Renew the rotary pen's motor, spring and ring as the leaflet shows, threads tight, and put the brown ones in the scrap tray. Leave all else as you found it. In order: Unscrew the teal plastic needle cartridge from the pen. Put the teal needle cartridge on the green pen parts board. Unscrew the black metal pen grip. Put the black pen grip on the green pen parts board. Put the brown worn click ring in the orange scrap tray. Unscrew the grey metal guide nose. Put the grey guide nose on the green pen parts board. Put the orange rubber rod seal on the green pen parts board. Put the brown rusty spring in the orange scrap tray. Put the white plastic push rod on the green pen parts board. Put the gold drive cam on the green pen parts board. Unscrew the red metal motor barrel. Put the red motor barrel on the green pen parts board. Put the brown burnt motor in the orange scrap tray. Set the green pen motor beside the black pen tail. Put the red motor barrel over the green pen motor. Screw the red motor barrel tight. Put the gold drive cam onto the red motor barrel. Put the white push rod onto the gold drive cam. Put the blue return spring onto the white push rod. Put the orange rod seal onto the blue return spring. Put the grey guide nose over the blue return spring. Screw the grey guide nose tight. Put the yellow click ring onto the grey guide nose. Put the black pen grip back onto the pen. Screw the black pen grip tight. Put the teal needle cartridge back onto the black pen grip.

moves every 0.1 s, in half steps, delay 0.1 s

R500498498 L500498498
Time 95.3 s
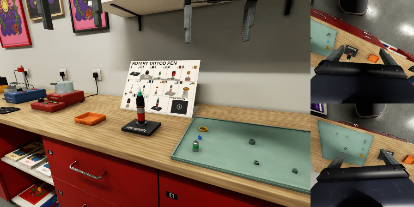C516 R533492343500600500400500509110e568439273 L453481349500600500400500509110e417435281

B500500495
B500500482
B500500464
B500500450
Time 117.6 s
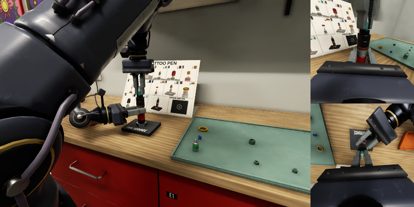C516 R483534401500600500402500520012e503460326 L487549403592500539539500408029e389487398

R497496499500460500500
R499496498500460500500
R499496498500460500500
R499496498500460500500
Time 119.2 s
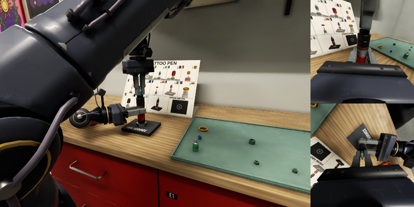C516 R483534401500600500420500440012e507464327 L487549403592500539539500408029e389487398

R499496498500462500500
R499494498500462500500
R499494498500462500500
R499496498500460500500e509514505
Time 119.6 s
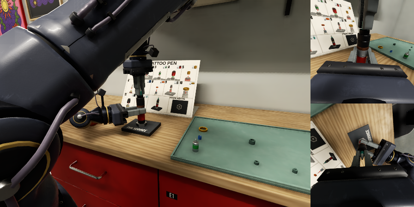C516 R483534401500600500440500420012e508465327 L487549403592500539539500408029e389487398

R499496498500460500500
R499496498500462500500
R497494499500462500500
R497494499500464500500
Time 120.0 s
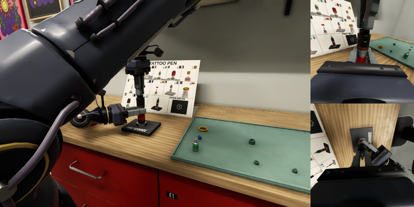C516 R483534401500600500466500406012e510467328 L487549403592500539539500408029e389487398

R499494498500478500500
hold
hold
hold
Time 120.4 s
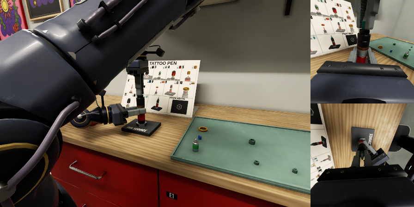C516 R483534401500600500476500403012e510468328 L487549403592500539539500408029e389487398

hold
R499490498
R499488498
R497486497
R497484497 L497504499
hold
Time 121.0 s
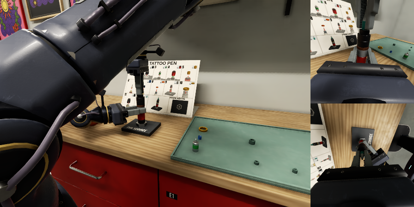C516 R483533401500600500476500403012e510467328 L487549403592500539539500408029e389487398

R499486498
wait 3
R497488499500500500490
hold
R497486499 L497512499
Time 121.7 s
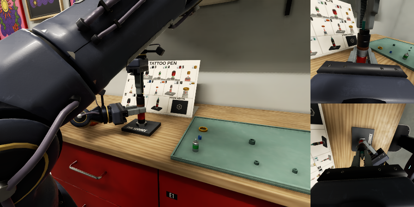C516 R483533401500600500476500403012e510467328 L487548403592499539539500408029e389487398

L497514499
L497516499
R499484498
hold
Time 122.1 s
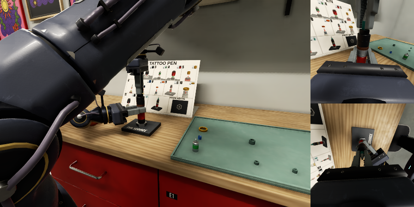C516 R483533401500600500476500403012e510467328 L487548403592499539539500408029e389487398

L497516499
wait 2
R497488499 L497514499
R497492499 L497512499
R499496498 L497510499
R499498498500498500500 L497508499
R499498498500484500500
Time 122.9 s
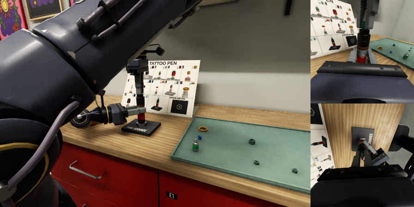C516 R483533402500600500476500403012e510468328 L487549403592499539539500408029e389487398

R498498496502470499500
R498496496502464499500e508512503
R499496498500462500500
R499496498500462500500
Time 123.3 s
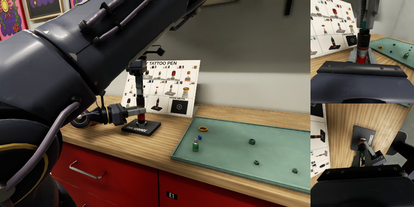C516 R483533401500600500497500400012e511470328 L487549403592499539539500408029e389487398

R499494498500464500500
R499494498500462500500
R499494498500462500500
R498494496502462499500
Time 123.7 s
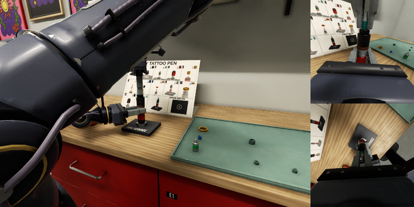C516 R483534401499600500525500403012e512471328 L487549403592500539539500408029e389487398

R498494496502464499500
R498496496499464498500
R499496498499464498500e505514507
R499496498500464500500
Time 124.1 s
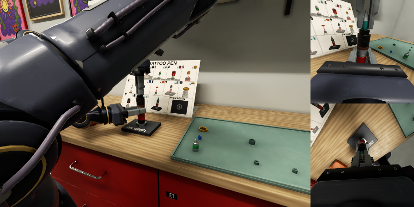C516 R483534401500600500550500414012e513472329 L487549403592500539539500408029e389487398

R499496498500462500500
R499494498500462500500
R497494499499462498500
R497496499499462498500
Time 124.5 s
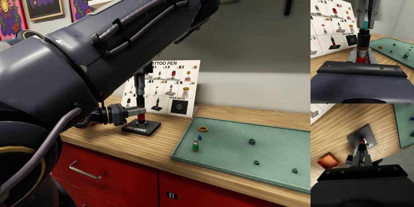C516 R483534401499600500572500431012e514474329 L487549403592500539539500408029e389487398

R497496499500462500500
R499496498500462500500
R499494498502468499500
R499494498502480499500
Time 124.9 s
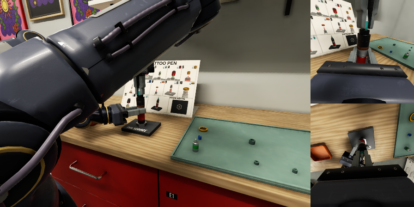C516 R483534401500600500589500454012e514475329 L487549403592500539539500408029e389487398

R499494498500492500500
hold
hold
R497494499499488498500
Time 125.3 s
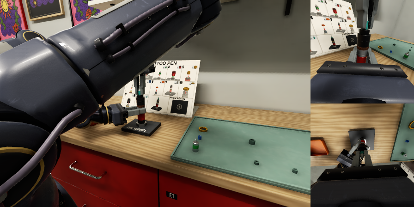C516 R483534401499600500591501460012e515475329 L487549403592500539539500408029e389487398

R497494499500474500500e502512506
R499496498500468500500
R498500496500466500500
R497498497502468499500
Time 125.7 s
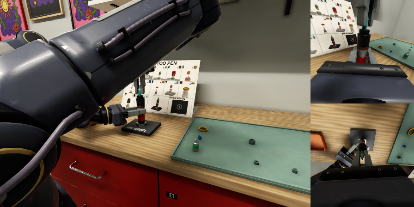C516 R484533401500600500597500477012e515477330 L487550403592500539539500408029e389487398

R497500499500468500500
R497500499500466500500
R497500499500466500500
R497498497500468500500
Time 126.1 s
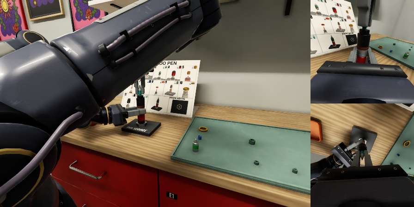C516 R483533401500600500600500501012e516478330 L487550403592500539539500408029e389487398

R497498499500470500500
R499498498500482500500
hold
hold
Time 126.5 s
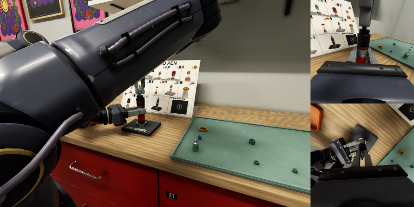C516 R483533401500600500598500519012e516478330 L487550403592500539539500408029e389487398

hold
R497494499
R498490496
R498484496e501502502
R499482498
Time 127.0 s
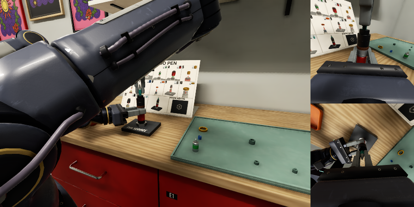C516 R484532401500600500598500519012e516478330 L487550403592500539539500408029e389487398

R497484499
R497488497
hold
hold
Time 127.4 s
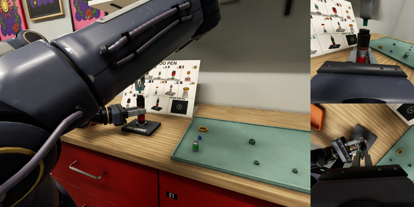C516 R483529401500600500598500519012e515477330 L487550403592500539539500408029e389487398

hold
R501494497500514500500
R507488495500530500500
R516486491500538500500
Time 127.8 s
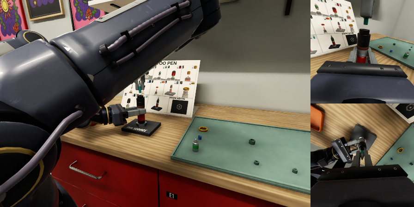C516 R484528401500600500600500508012e515476329 L487550403592500539539500408029e389487398

R525488487500538500500
R536492483500538500500
R543496480500538500500
R547498478500538500500e518498471
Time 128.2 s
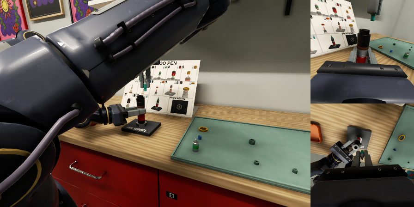C516 R492527398499600500598501479012e518473324 L487550403592500539539500408029e389487398

R547498478499538498500
R546500476499538498500
R545502477500536500500
R548504475500538500500
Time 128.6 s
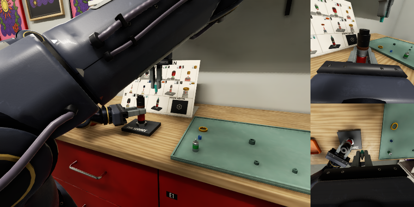C516 R502527393500600500588500453012e521472317 L487550403592500539539500408029e389487398

R547506478500538500500
R548504480499538498500
R547504478499538498500e514502477
R547506478502536499500
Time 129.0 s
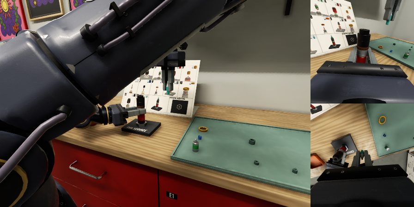C516 R513528389500600500572500430012e523471311 L487550403592500539539500408029e389487398

R547510478500538500500
R545510479500538500500
R546510481500538500500
R547510478500538500500
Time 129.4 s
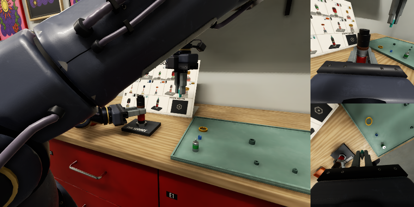C516 R523531385500600500549500413012e525470306 L487550403592500539539500408029e389487398

R545510479499536498500
R545510479499538498500
R543510480500538500500
R546512481502538499500
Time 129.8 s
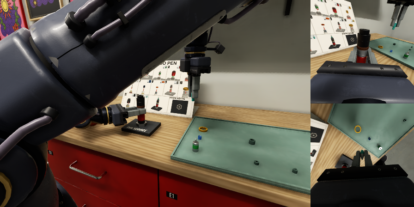C516 R533534380500600500523500403012e526470302 L487550403592500539539500408029e389487398

R546512481502536499500e511512489
R546512481500536500500
R544512481500538500500
R545514479499538498500
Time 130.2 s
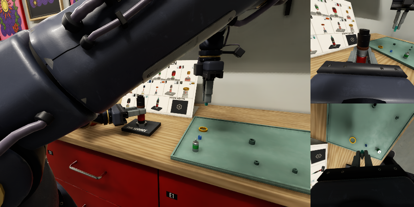C516 R544537377500600500495500400012e528472300 L487550403592500539539500408029e389487398

R543514480499536498500
R542516482500538500500
R542516482500538500500
R543518480500538500500
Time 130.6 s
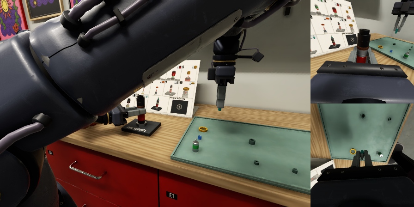C516 R554541373500600500467500406012e529473298 L487550403592500539539500408029e389487398

R542516480499536498500
R542516480499538498500
R542518482502538499500
R542520482502538499500e513524499
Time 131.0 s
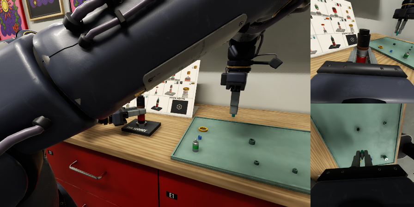C516 R564545369500600500442500418012e531476298 L487550403592500539539500408029e389487398

R540522481500538500500
R536524483500536500500
R536526483499538498500
R528526484499538498500
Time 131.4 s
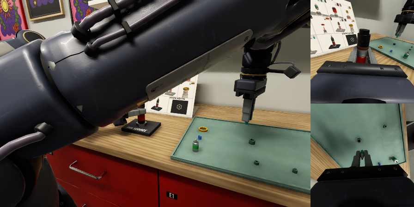C516 R572550365500600500422500438012e533480298 L487550403592501539539500408029e389487398

R521524487500538500500
R511520491500538500500
R503514497500534500500
R497506499500520500500
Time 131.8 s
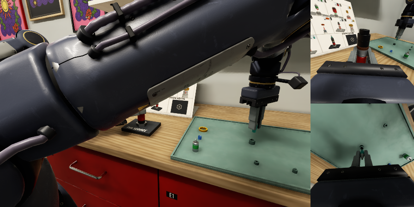C516 R576555364500600500408500462012e534482299 L487550403592501539539500408029e389487398

R497500499
hold
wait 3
R496496500
hold
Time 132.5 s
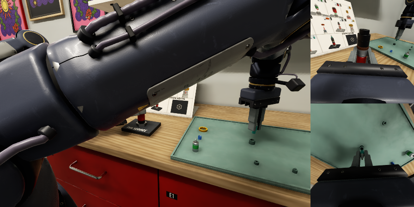C516 R576556364499600500407499464012e534482299 L487550403592500539539500408029e389487398

hold
hold
R497502499
R497508499
R498516501
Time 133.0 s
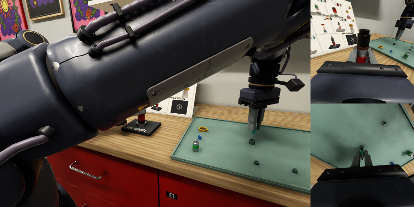C516 R576556364499600500407499464012e534482299 L487550403592500539539500408029e389487398

R498520501
R498518501
R498512501
hold
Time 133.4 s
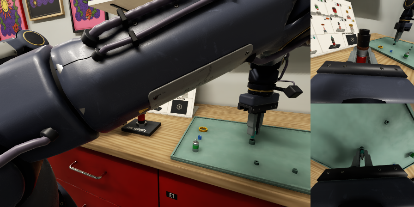C516 R576561364499600500407499464012e534484300 L487550403592501539539500408029e389487398

R497500499
R497498499
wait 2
R497500499
R497502499
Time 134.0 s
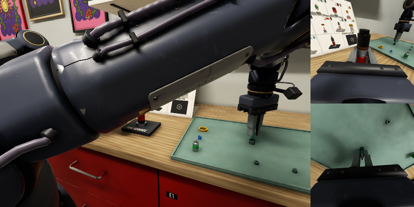C516 R576561364499600500407499464012e534485300 L487550403592500539539500408029e389487398

R497506499
R500508500
R500508500
R497508499
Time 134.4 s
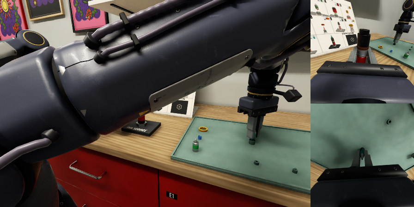C516 R576563364499600500407499464012e535486300 L487550403592500539539500408029e389487398

R497508499501502497500
R499508498
hold
hold
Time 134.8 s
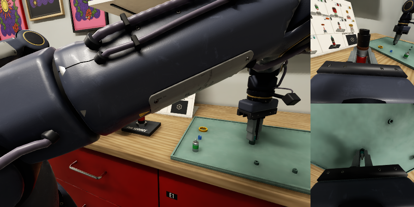C516 R576565364500600500406500465012e535486300 L487550403592500539539500408029e389487398

hold
R498498501500500500514
hold
hold
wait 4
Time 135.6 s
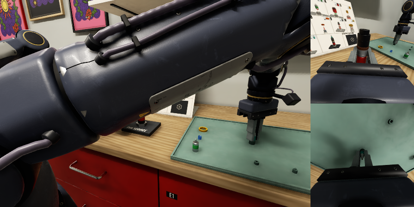C516 R576565364500600500406500465012e535486300 L487550403592500539539500408029e389487398

hold
hold
hold
R497492497
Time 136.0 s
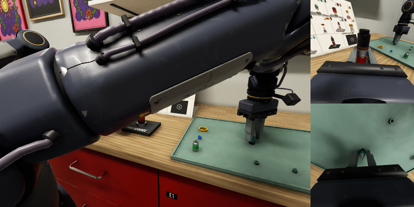C516 R576565364500600500406500465026e535486300 L487550403592501539539500408029e389487398

R497482497
R497470499e499496498
R498458501
R497458499
